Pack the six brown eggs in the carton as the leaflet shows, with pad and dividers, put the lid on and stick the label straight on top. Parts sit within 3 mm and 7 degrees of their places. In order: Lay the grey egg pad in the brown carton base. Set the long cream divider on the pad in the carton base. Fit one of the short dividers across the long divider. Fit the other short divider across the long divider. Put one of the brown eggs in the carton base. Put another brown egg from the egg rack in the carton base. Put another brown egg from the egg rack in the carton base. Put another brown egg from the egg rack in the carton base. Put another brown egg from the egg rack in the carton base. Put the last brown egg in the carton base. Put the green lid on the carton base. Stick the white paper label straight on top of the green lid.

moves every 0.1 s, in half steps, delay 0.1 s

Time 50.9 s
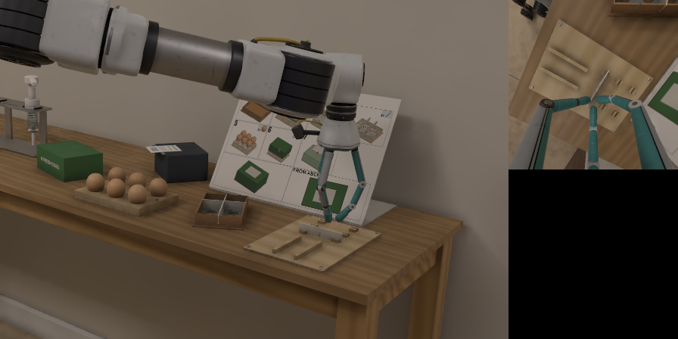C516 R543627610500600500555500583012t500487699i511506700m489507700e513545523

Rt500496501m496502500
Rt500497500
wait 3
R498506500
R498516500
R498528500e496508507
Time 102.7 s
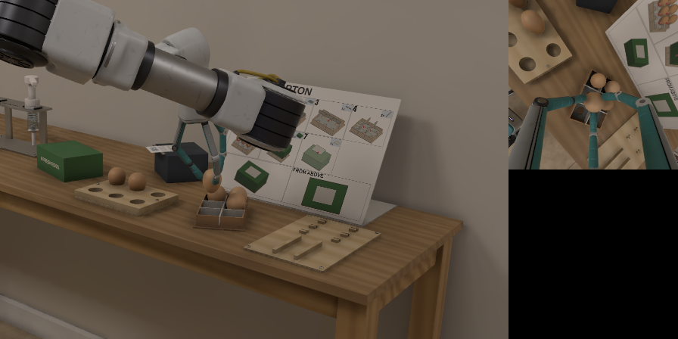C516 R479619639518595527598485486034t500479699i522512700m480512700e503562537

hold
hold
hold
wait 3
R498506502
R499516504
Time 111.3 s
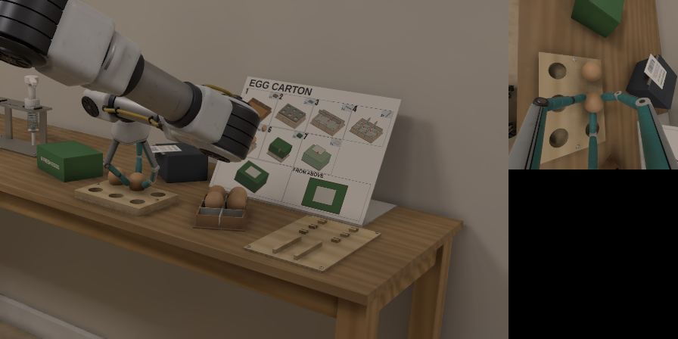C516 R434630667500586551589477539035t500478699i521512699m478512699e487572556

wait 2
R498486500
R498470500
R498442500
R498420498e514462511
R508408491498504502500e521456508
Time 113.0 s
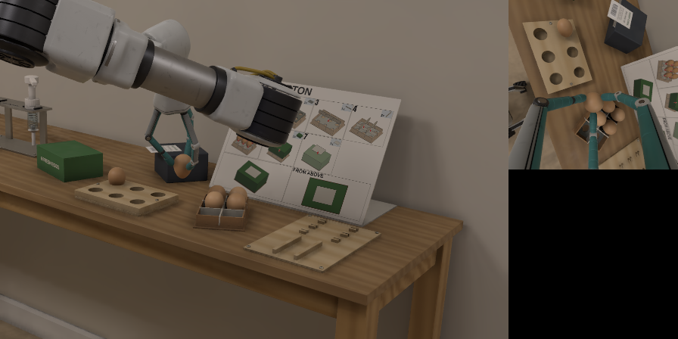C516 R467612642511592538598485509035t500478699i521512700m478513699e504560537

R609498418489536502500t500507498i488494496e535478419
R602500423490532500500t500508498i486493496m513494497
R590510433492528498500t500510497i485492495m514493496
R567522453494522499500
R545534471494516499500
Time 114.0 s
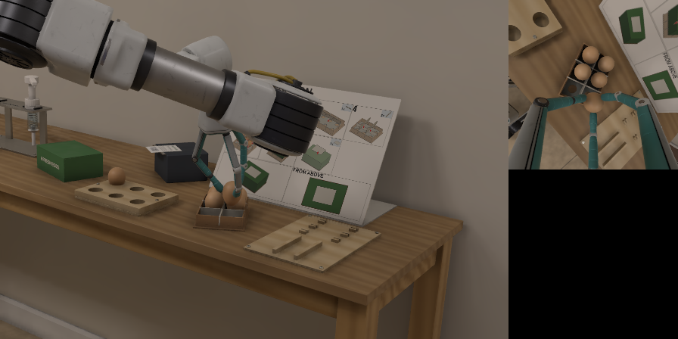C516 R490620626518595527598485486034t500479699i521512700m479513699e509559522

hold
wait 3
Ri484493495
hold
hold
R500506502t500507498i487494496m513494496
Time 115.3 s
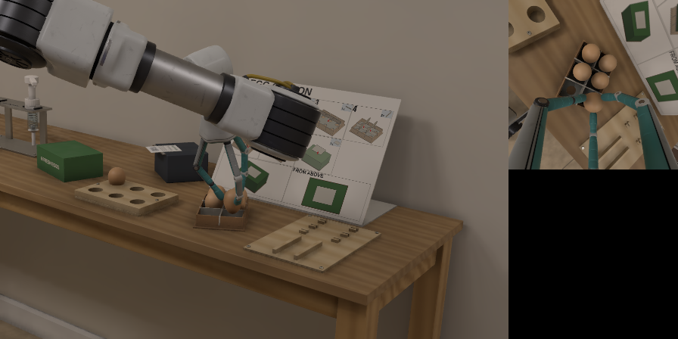C516 R491626627518595526598485486035t500478699i521512700m478513699e508562522

R500530502e497508493
R500522502e499502494
R500512500502500500500
hold
hold
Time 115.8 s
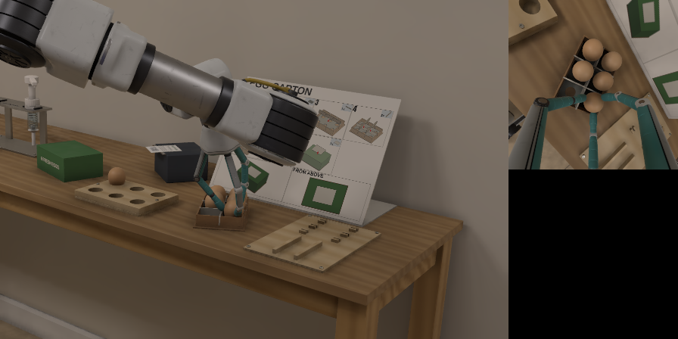C516 R491631627518595527598485486035t500478699i521513700m478513699e508563522

hold
hold
Rt500503499i494497498m506498498
Rt500499500i499500500m500500501
Ri501500500m499500500
Rt500498500i501501500m498501500
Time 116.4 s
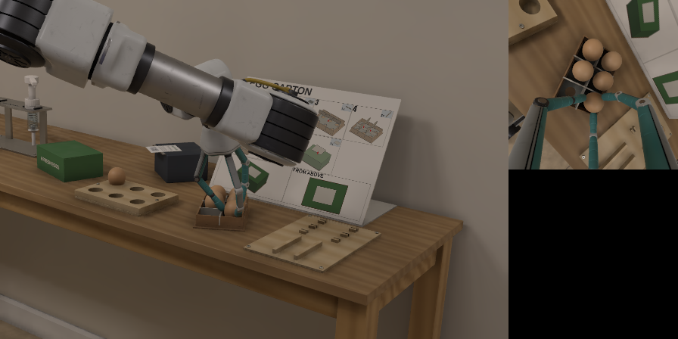C516 R491631627518594527598485486037t500477699i522513700m477513700e508563521

Rt500498500i502501500
Rt500497500i502501500m498501500
Rt500494500i504502499m495503500
Ri502501499m494503500
Rm493503501
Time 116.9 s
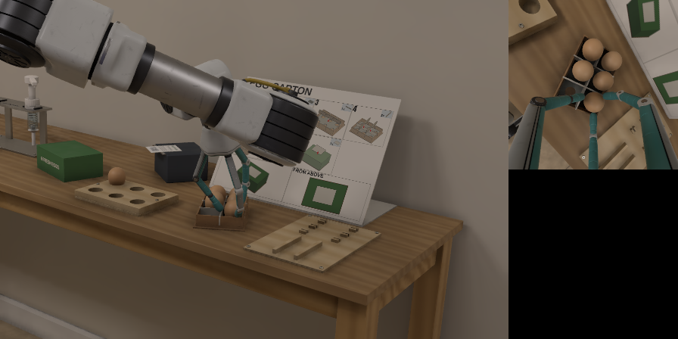C516 R491631627518595527598485486044t500472699i526515700m476514699e508563521

Rm493503501
hold
Rm494502501
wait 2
Rm497501501
Rm504498500
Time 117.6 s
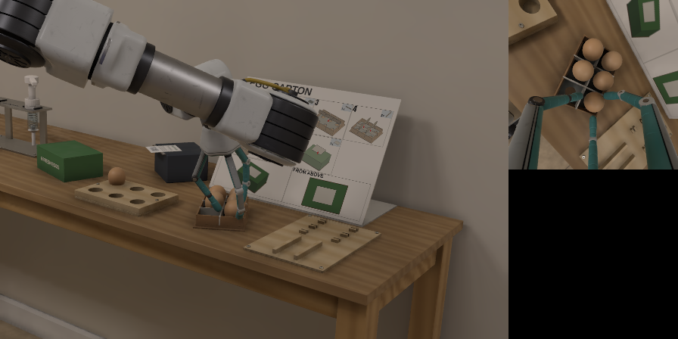C516 R491631627518595527598485486051t500470699i526515699m469517700e508563521

Rm505497499
R495490497m505498499
R493478494m505498499
R489458492
R488438487m501499500
R482424490500498500500
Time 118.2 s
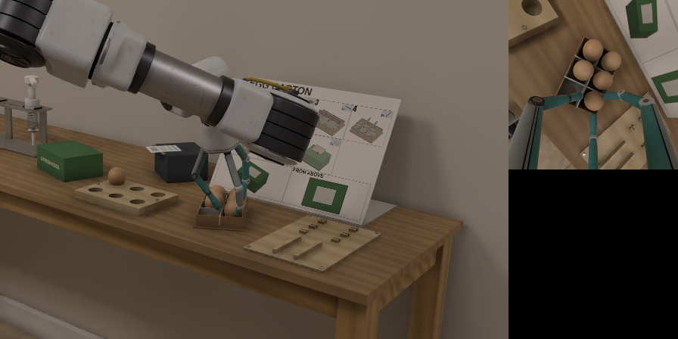C516 R491629627518594527598485486047t500470699i526515699m474515699e508562521

R471416500500494500500
R447428518502488498500
R418452542504478499500e492494549
R392476559506472499500e482506566
R379492569506468499500
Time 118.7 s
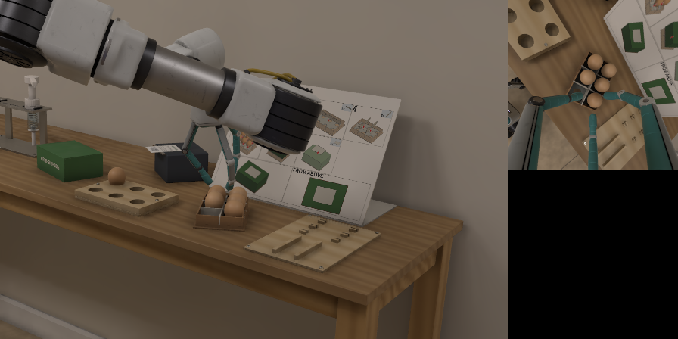C516 R482615629516594530599485493047t500470699i526515699m474514699e508559527

R372498574508466500500
R372500576510466500500
R370500575511466498500e457522577
R370502575513464499500e455518579
R370500575513464497500e451514578
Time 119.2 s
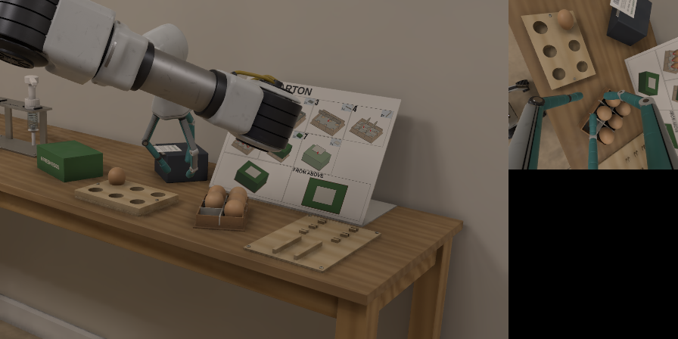C516 R457615645509592538598484514047t500470699i526515699m474514699e500563544

R370502575513466497500e447516577
R370500575513466495500e443514576
R370502575513466495500e440514573
R383504572513470495500e443512566
R401510563511476496500e448512555
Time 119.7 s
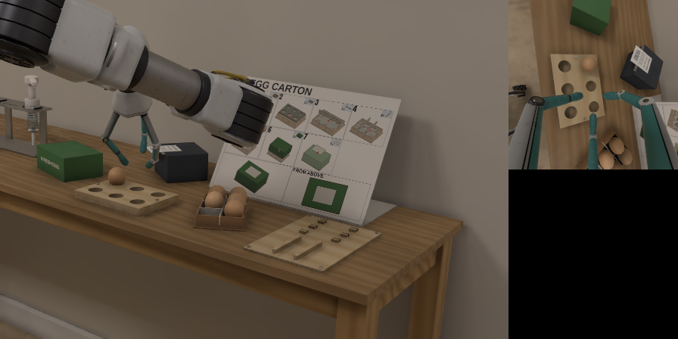C516 R432615660502588547591479535047t500470699i526515699m474514699e488566560

R431518549509482498500e462512537
R460524535
R481522521
R492514511
hold
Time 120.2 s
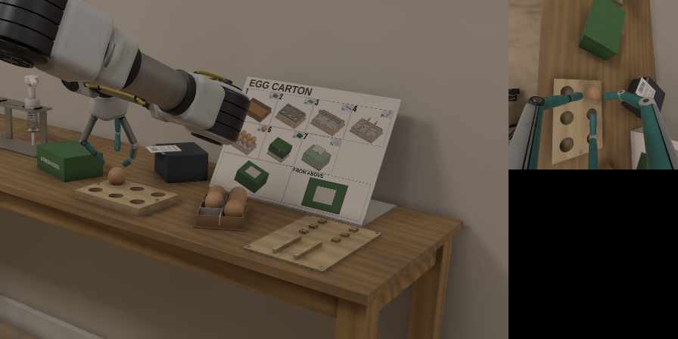C516 R421619669498586550587477543047t500470699i526515699m474514699e482568565

hold
hold
R498498500
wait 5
R497506504
R496516509
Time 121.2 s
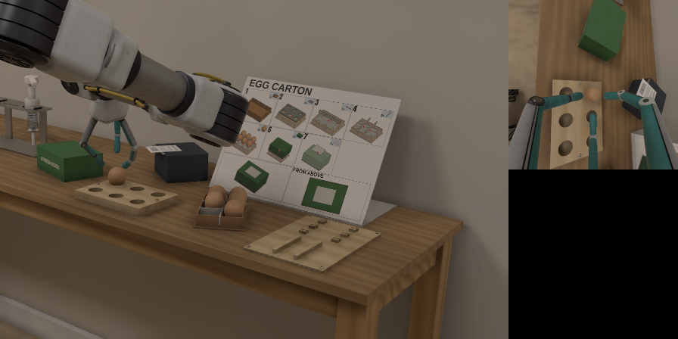C516 R421619670498586551587477543047t500470699i526515699m474514699e482568565

R497528516
R496536522
R497540524
R497540524
R498534520
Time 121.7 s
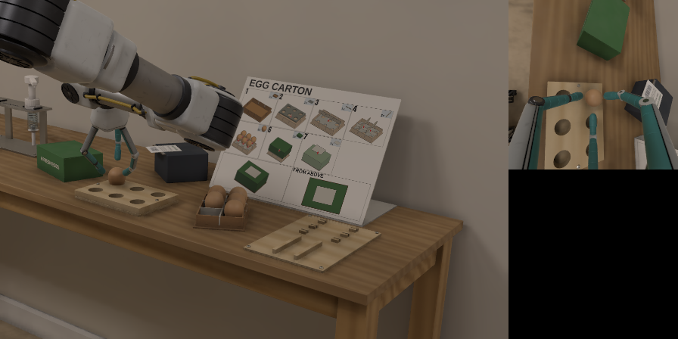C516 R421626673498586551587477543047t500470699i526515699m474514699e480570566

R497528516
R498516510
R497508505
hold
hold
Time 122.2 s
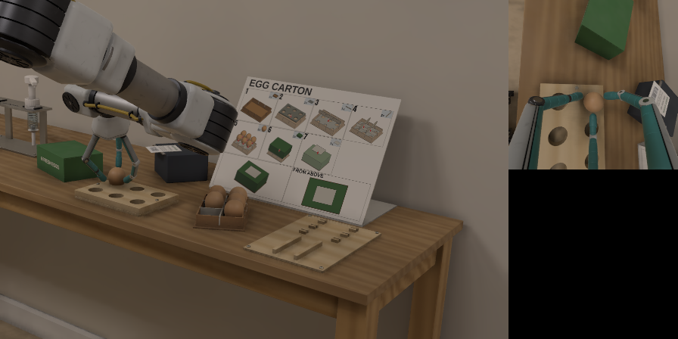C516 R421630676498586551587477543047t500470699i526515699m474514699e477573567

hold
Rt500503500i498499500m502499500
Rt500505500i496498500m504498500
hold
Rt500505500i496498500m504498500
Rt500505500i496498500m504498500
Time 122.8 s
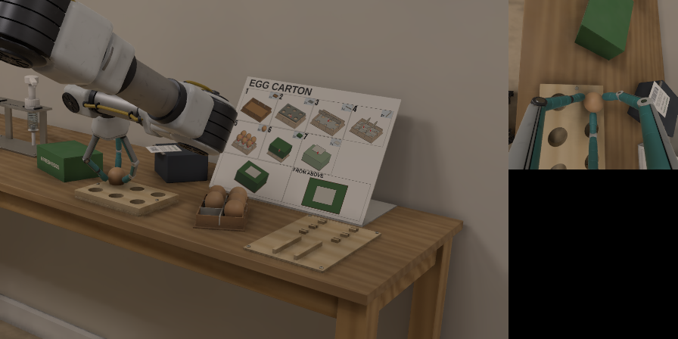C516 R420630676498586551587477543039t500475699i523514699m477513699e477573567

Rt500505500i501500500m499501500
Rt500501500i498498500m502499500
Rt500505499i492495498m508495498
Rt500508497i485491495m513492496
Rt500507497i488494496m509495497
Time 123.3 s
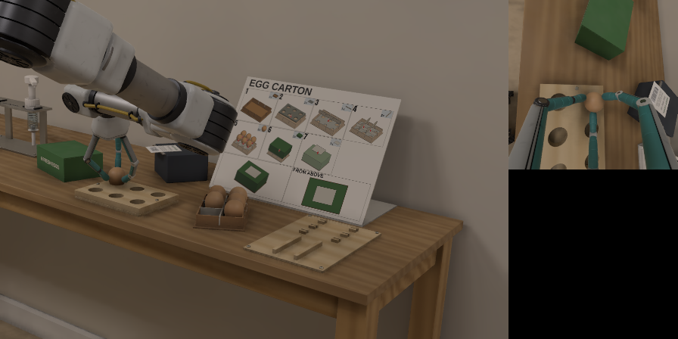C516 R420630676498586551587477543035t500478699i522513699m479512699e477573567

hold
Rm509496497
Ri489494497m510496497
Rm511496497
Rt500507499i489493497
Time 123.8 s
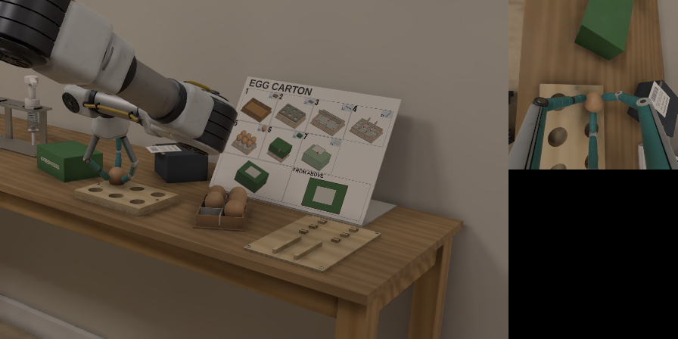C516 R421630676498586551587477543034t500479698i522513699m479512699e477573567

hold
Ri488493496
R498496500i487493496m511495497
R498484500t500508498m512495497e506488501
R498468500i486493496e509480504
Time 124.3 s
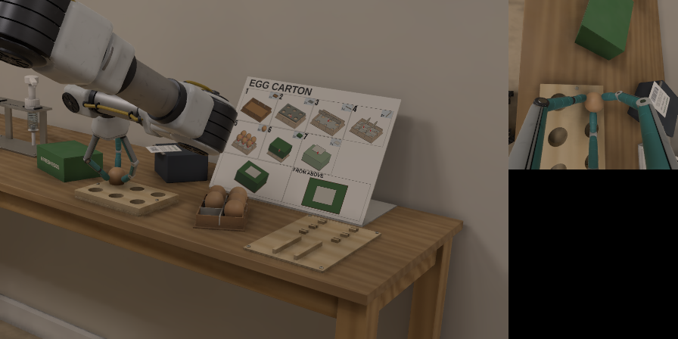C516 R420630676498586551587477543034t500479699i522513699m479512699e477573567

R498438500e512468509
R501414496e516460511
R511406486498504500500t500509497i485492495m514494496e523458505
R528412473496510501500e532462494
R554440448493518503500e545474471
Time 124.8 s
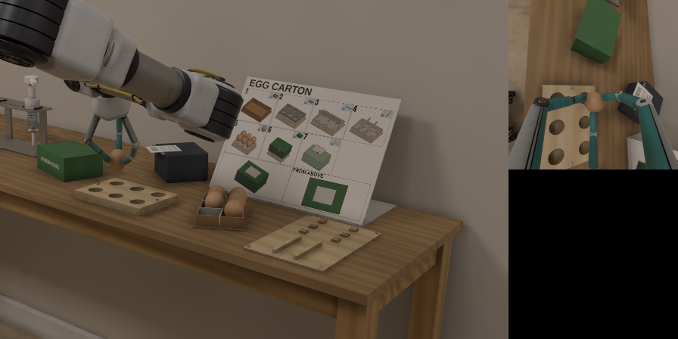C516 R422616674499586550588477541034t500479699i522513699m480512699e481566568

R580462429489526504500e555486450
R596484412487532505500e563494433
R605492405487534505500e564496426
R606496402487536505500e564494419
R608496402487536503500e560492417
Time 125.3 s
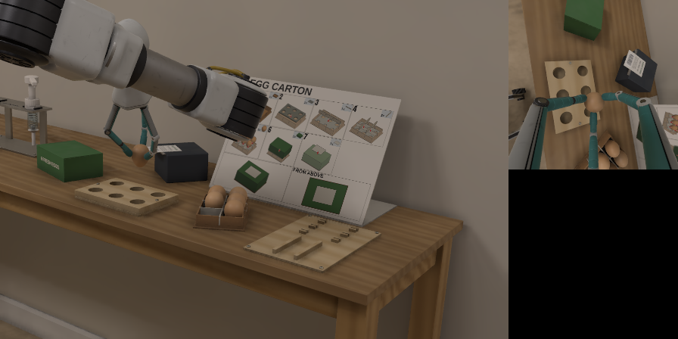C516 R441612658505590544595483525034t500479698i522513699m480512699e493564556

R606496402487536501500e556488416
R606496404487536501500
R606498404487536501500
R606498404488538500500
R603500409490536500500
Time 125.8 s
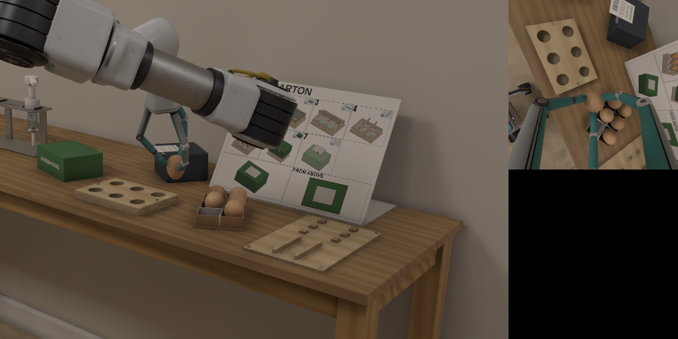C516 R463612639513593534599486502034t500479698i522513699m480512699e503562539

R593506417490532498500e535486419
R572520439492524498500t500508498i484493495m514494496e524492435
R549532461496516499500e514500454
R526542483e504510472
R513540495e499512484
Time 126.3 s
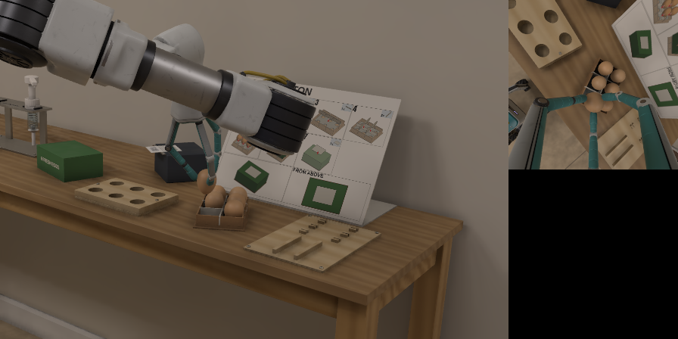C516 R477615627518594528598485487034t500479698i522513699m480512699e507561528

R504528501498502498500
hold
hold
hold
hold
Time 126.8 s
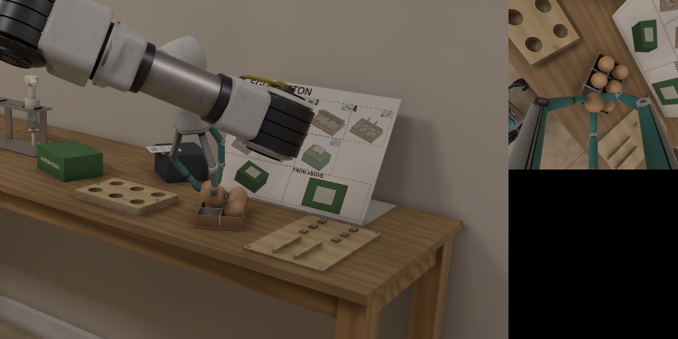C516 R478620627519594527598484486034t500479698i522513699m480512699e507562527

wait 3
R498506502
R499516504
R499530506
R499538504502500498500
R499540504t501507498m514495496
R500538502
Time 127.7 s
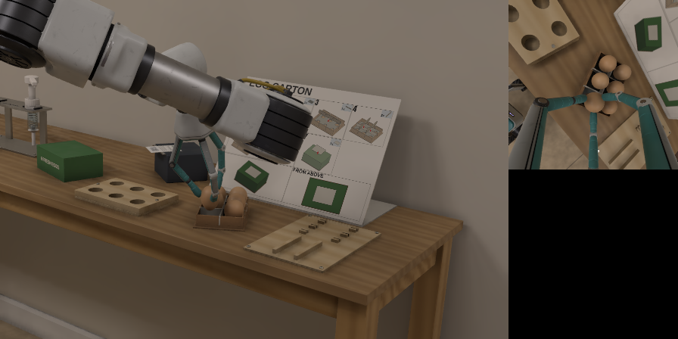C516 R479625628519594527598484486034t500479698i522513699m480512699e506565527

R500530500
R498522500
hold
R498504500
hold
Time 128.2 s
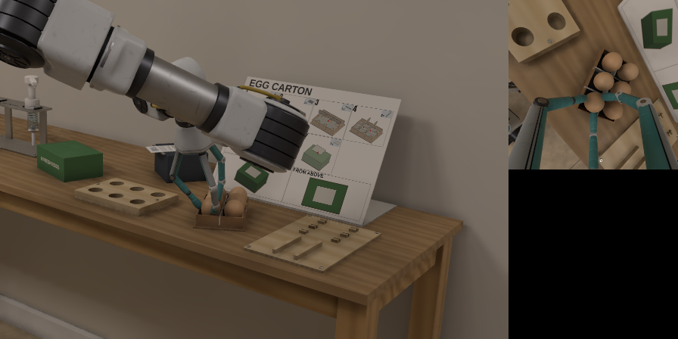C516 R479631628519594528598484486034t500479698i522513699m480513699e505567526

hold
R498498500
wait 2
Rt501505499i488494496m510496497
Rt500502500i496498499m503499499
Rt500499500i501500500m499500500
Rt500499500i501501500m499501500
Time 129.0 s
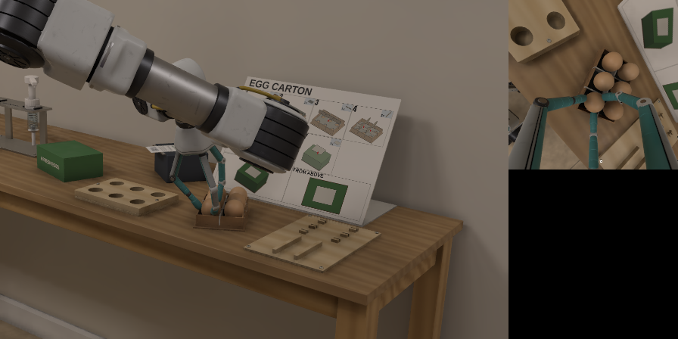C516 R479631628519594528598484486035t500479699i522513699m479513699e505567526

Rt500498500i501501500m499501500
Rt500498500i502501500m498501500
Rt500496500i503502500m497502500
Ri502501500
Rt500496500i501500500m498501500
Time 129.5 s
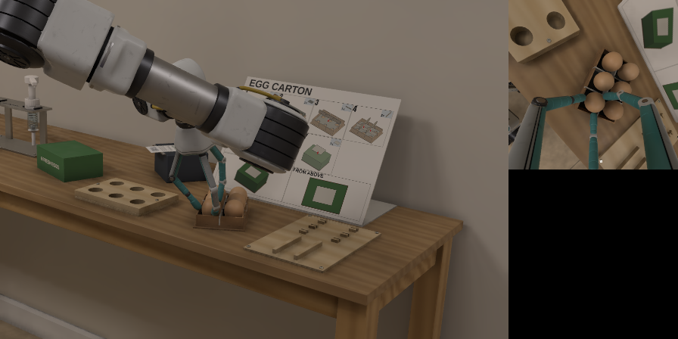C516 R479631628520594528598484486041t500476699i525515699m477514699e505567526

Rt500498500i499499500
hold
hold
Rm498500501
R496494497
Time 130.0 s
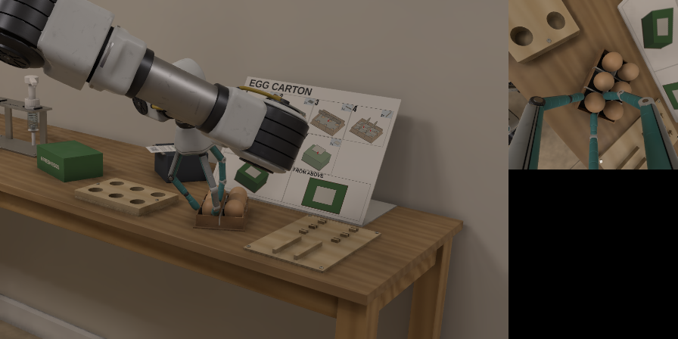C516 R479631628520594528598484486044t500472699i526515699m476515699e505567526

R495486495m497500501
R493474492
R490460490m499500500
R488446487t500499500e513472499
R486434487e514468501
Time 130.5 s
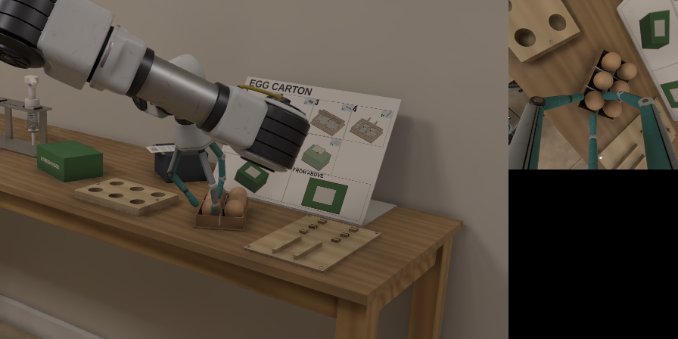C516 R478627627520594528598484486046t500472699i526515699m474515700e506566526

R490432488t500498501
R490440490
R493456492
R495474497
hold
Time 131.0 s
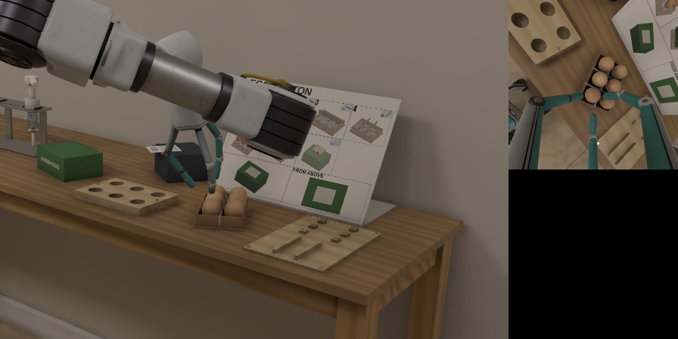C516 R477616625520594528598484486047t500470700i526515699m474515700e507561526

hold
hold
hold
B501503500
B505512500
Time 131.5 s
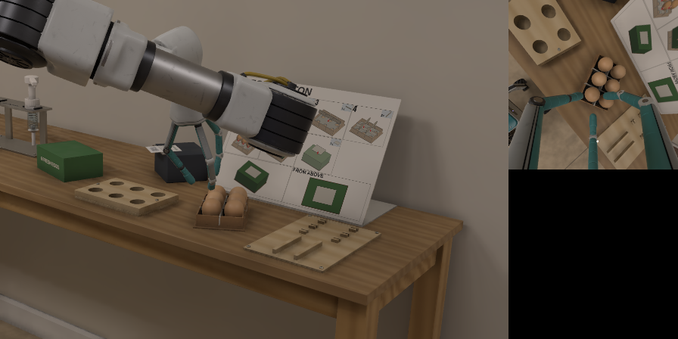C516 R477615625519594528598484486047t500470700i526515699m474515700e507561527

B511526500
B517539500
R486496507 B522550501
B524555501
B525557501
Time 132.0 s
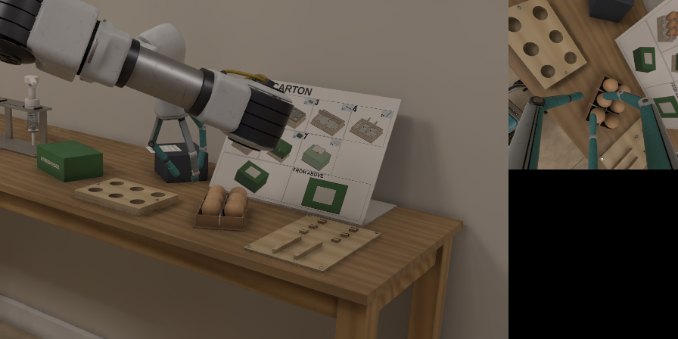C516 R462615644519594528598484486047t500470700i526515699m474515700e493561547

B524554501
B522548500
B518539500
B513528501
B507515501
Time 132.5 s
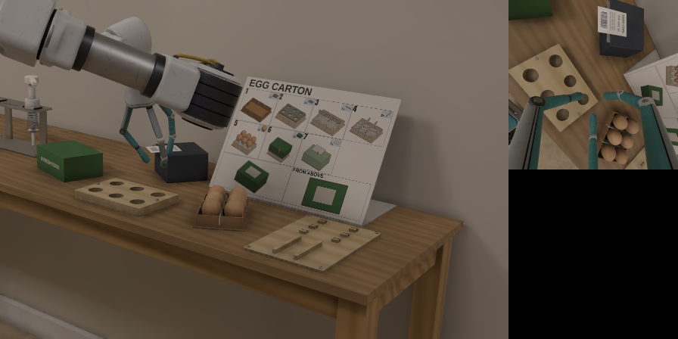C516 R446615665520594528598484486047t500470700i526515699m474515700e478561565

hold
hold
hold
hold
hold
